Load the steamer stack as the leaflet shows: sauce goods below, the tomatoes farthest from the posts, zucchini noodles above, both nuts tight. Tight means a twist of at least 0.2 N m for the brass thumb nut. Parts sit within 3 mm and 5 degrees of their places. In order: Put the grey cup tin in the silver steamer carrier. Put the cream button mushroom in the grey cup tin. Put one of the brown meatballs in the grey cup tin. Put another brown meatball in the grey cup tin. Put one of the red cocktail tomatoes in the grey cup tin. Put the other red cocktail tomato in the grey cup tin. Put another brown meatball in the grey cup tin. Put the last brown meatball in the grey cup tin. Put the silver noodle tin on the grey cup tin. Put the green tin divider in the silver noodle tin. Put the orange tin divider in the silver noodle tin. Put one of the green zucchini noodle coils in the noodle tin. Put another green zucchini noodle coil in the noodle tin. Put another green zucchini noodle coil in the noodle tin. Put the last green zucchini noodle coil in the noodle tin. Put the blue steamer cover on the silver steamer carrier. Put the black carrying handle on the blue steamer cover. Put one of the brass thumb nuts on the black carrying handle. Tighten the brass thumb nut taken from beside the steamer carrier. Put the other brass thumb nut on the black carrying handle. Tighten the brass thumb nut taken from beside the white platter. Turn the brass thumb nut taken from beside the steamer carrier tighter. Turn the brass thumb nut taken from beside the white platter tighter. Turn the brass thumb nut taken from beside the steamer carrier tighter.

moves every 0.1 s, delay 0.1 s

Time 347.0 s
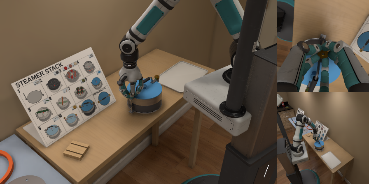C537 R489700508500600500478500598021t500482646i514489646m514512645r494518646l483499646e559563495

Rt500511494i488513492m489494494r501484492l516496492
Rt500504498i496505498m495499498r500494498l506498498
Rt500499500i501500500m501500500r501500500l500501500
Rm500501500r499500500l499500500
Rt500499500i501501500m500501500r499500500l499499500
Ri501501500r498500500
Rt500497500i503501500m501503500r497502500l498498500
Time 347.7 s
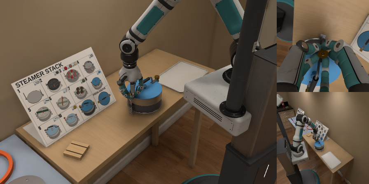C537 R489700508500600500479500598025t500480647i515487646m515513646r494520646l480500646e559563495

Rt500496500i505500500m502503500r496503500l496497500
Rt500496499i505500499l496497499
Ri504500500m500501500r498501500l498498500
Rt500499500i503502500m498502500r497499500l499497500
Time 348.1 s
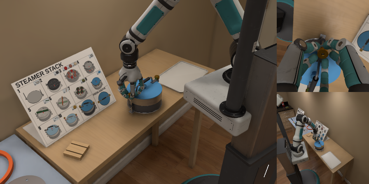C537 R489700508500600500480500598032t500476646i520488646m517516646r490522646l477497646e559563495

Ri502504501m498503501r497498501l500497501
Rm498503501r497498501l500497501
hold
Ri501501500r499499500l500498500
R502499500500498500500r499499500
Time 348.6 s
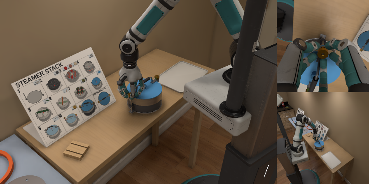C537 R489700508500600500480500598032t500476647i522491647m514519647r487520647l477494647e559563495

R502499500500490500500
R501499500500482500500i500501500
R501499500500480500500
R501499500500481500500
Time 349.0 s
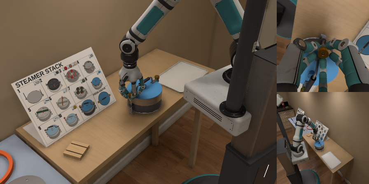C537 R489700508500600500462500593032t500476647i523492646m514519647r486520647l477492646e559563495

R501499500500488500500
R502498500500495500500
R502495500500498500500
R501493500
